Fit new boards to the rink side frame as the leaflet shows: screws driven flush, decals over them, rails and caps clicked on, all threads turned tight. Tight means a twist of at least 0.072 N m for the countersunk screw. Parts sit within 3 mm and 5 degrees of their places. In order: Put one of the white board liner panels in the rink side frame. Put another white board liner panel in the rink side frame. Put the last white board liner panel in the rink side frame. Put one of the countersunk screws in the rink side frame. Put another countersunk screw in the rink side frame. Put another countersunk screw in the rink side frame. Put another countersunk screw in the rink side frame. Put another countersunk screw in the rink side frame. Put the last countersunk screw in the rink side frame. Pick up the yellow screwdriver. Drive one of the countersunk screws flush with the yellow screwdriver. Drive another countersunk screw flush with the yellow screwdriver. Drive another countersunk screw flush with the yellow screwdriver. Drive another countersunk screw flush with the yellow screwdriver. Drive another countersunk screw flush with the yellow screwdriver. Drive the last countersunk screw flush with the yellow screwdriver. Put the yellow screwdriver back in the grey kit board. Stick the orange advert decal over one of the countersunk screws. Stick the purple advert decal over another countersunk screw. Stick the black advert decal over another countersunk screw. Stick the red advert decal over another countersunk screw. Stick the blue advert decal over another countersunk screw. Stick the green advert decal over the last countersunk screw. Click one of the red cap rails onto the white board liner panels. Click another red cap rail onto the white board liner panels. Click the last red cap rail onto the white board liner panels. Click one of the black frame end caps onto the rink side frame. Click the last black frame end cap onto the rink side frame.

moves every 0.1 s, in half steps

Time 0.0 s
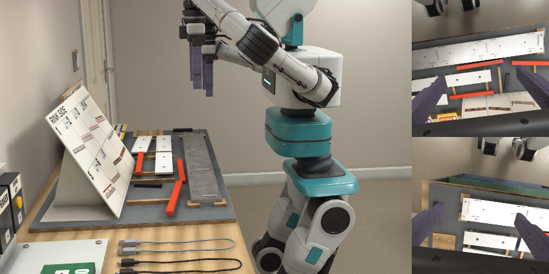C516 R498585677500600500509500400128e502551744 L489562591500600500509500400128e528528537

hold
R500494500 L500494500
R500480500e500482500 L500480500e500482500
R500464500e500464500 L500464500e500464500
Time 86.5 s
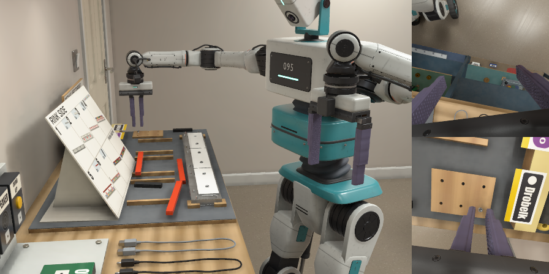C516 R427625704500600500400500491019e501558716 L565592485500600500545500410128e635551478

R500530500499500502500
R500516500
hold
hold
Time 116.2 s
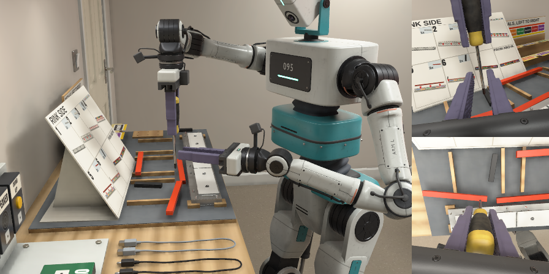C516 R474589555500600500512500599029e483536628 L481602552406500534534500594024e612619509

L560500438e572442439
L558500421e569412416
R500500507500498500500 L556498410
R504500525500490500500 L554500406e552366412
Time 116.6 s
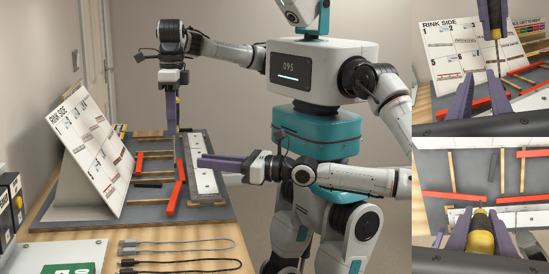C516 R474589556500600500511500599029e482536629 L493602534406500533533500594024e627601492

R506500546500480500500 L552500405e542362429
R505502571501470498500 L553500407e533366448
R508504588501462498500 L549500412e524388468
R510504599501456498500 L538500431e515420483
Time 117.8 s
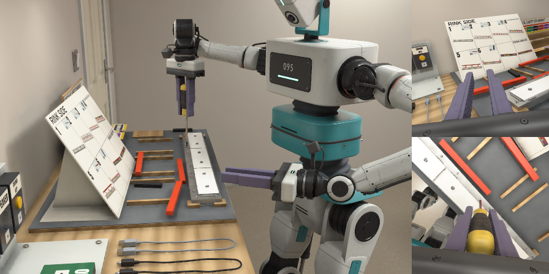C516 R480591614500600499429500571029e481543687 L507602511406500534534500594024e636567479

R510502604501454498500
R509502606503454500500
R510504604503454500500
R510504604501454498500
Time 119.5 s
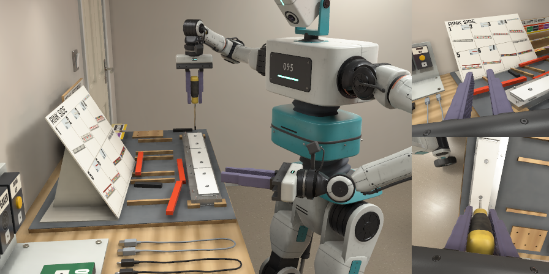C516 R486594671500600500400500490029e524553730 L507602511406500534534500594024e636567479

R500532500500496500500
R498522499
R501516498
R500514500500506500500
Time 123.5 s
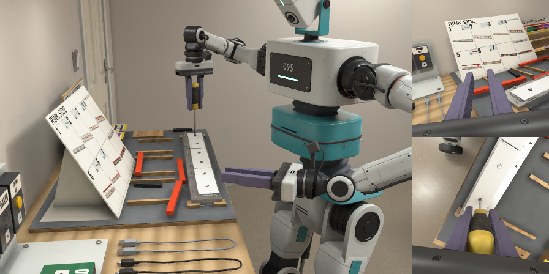C516 R486599671500600500414500448029e526553731 L507602511406500534534500594024e636566479

R500500500500396500500e497504500
R500500500500394500500
R500500500500394500500
R502500501500396500500
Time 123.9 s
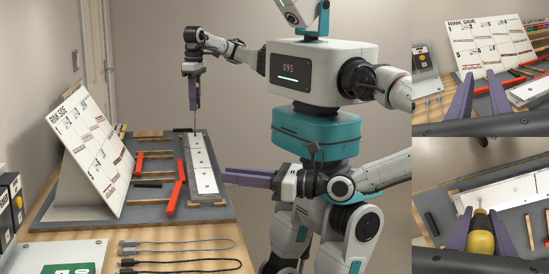C516 R486599671500600500477500403029e526554731 L507602511406500534534500594024e636567479

R500500500500396500500
R500500500500396500500
R500500500500396500500e498506499 Le502500501
R500500500500402500500
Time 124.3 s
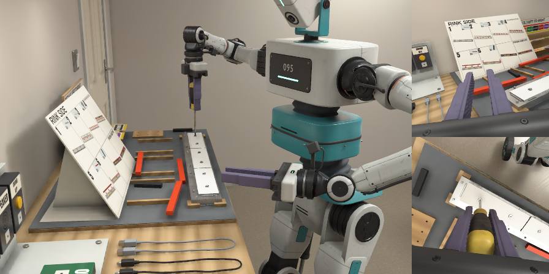C516 R486599671500600500552500414029e526554731 L507602511406500534534500594024e636567479

R500494500500438500500
R500488500
R500490500
hold
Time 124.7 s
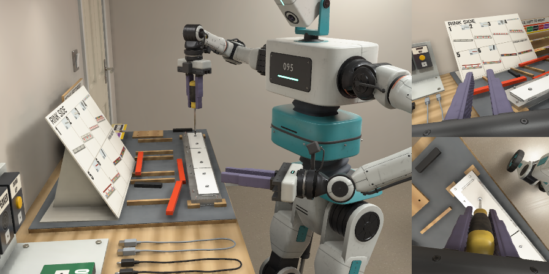C516 R486598671500600500573500432029e526554731 L507602511406500534534500594024e636567479

hold
R500500500500510500500
R500500500500522500500
R500500500500530500500
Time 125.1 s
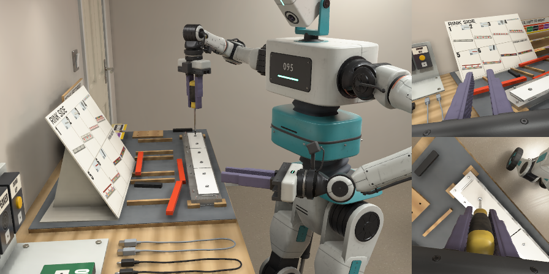C516 R486598671500600500567500426029e526554731 L507602511406500534534500594024e636567479

R500500500500532500500
R500500500500534500500
R500502500500534500500
R500502500500534500500
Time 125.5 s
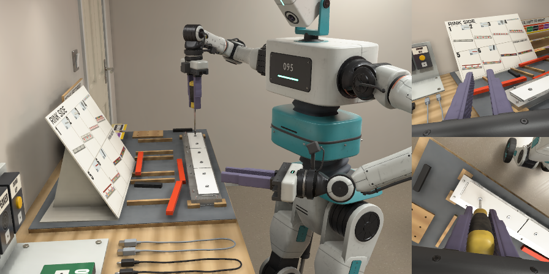C516 R486598672500600500547500412029e526554731 L507602511406500534534500594024e636567479

R500500500500536500500
R498500499500536500500
R500500497500534500500
R501500498500534500500
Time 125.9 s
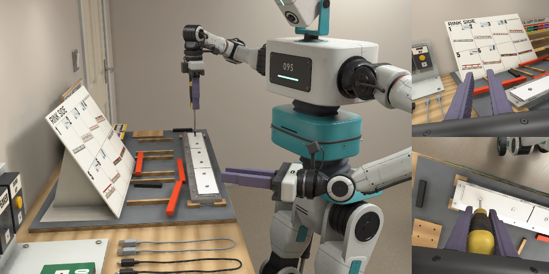C516 R486598671500600500521500402029e526553731 L507602511406500534534500594024e636567479

R500502500500534500500
R500502500500534500500
R500500500500536500500e497504500
R500500500500536500500
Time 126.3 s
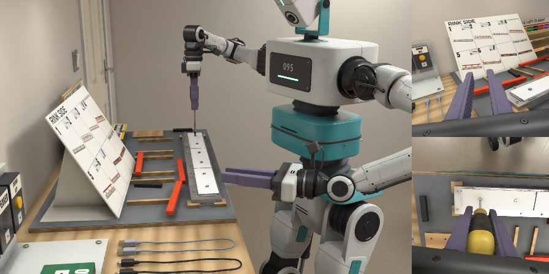C516 R486598671500600500498500400029e526554731 L507602511406500534534500594024e636567479

R500500500500534500500
R500500500500534500500
R500502497500534500500
R498502499500534500500
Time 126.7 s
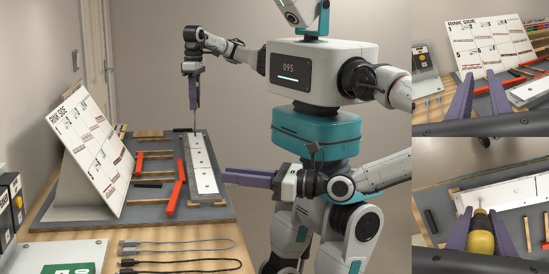C516 R486599671500600500469500405029e526554731 L507602511406500534534500594024e636567479

R500500500500534500500
R500500500500534500500
R500500500500532500500
R500500500500526500500
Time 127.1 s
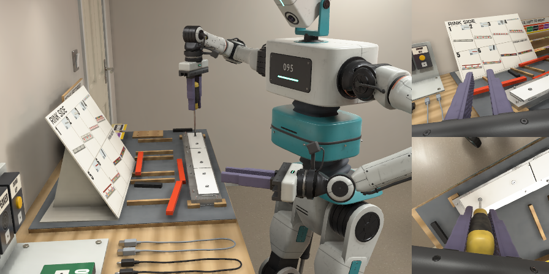C516 R486599671500600500446500416029e526553731 L507602511406500534534500594024e636567479

R500502500500518500500
R500508500
R500512500500510500500
R500512500500542500500
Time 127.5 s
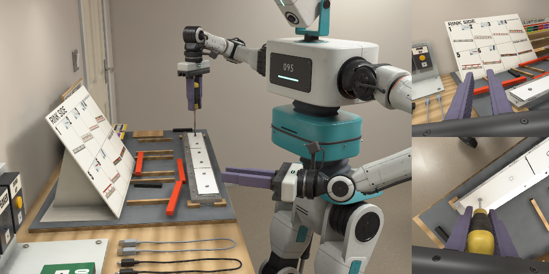C516 R486599671500600500438500421029e526553731 L507602511406500534534500594024e636567479

R498514499500578500500e502506501 Le502500501
R498514499500594500500
R498514499500598500500
R497514500499598502500
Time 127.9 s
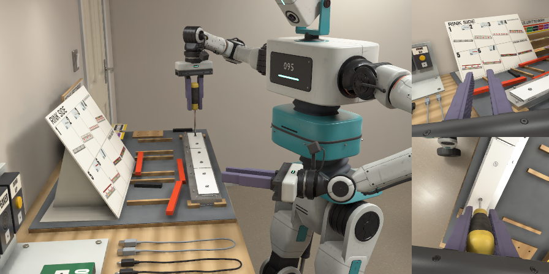C516 R485599671500600501403500476029e525553730 L507602511406500534534500594024e636567479

R499514502497598500500
R499514502497598500500
R497514500500600500500
R498514499500600500500e500502503
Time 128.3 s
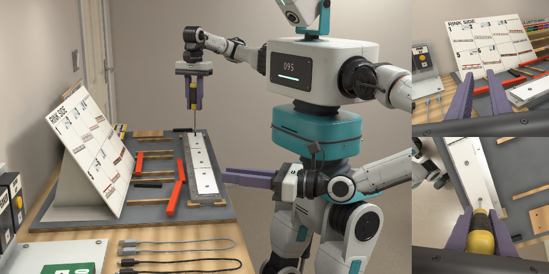C516 R485599671500600500412500548029e526553731 L507602511406500534534500594024e636567479

R499514502500598500500e503504502
R499514502497598500500e508504503
R499514502497600500500
R500514500500600500500
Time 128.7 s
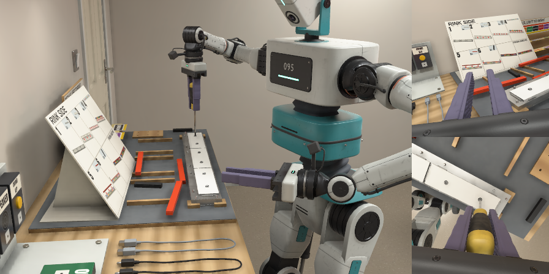C516 R485599671500600500459500591029e526553731 L507602511406500534534500594024e636567479

R500514500500598500500
R500514500500598500500
R500514500497598500500
R500514500497598500500
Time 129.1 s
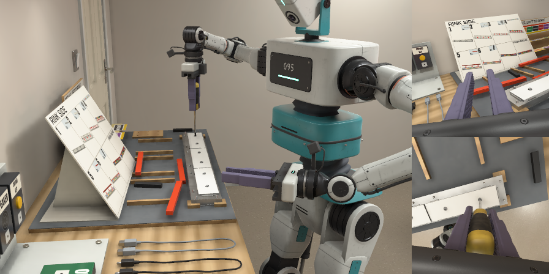C516 R485599672500600501531499595029e526552731 L507602511406500534534500594024e636567479

R500514500498592499500e503502502
R498514499500558500500e500506503
hold
hold
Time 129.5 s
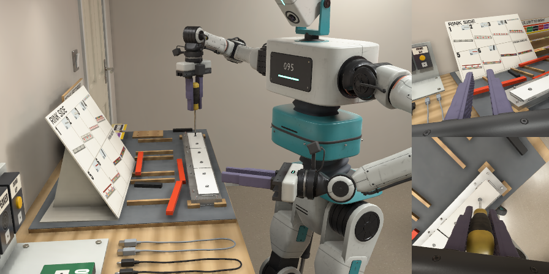C516 R485599672500600501575500566029e526553731 L507602511406500534534500594024e636567479

R500514500498500499500
hold
R500512500
R500506500500488500500
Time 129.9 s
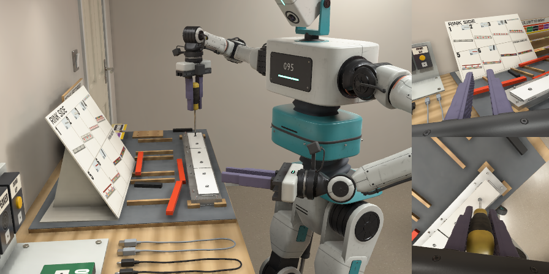C516 R485599672500600500576500565029e526553731 L507602511406500534534500594024e636567479

R498502499500472500500
R498500499498440499500
R498500499497410500500
R501500498499398502500
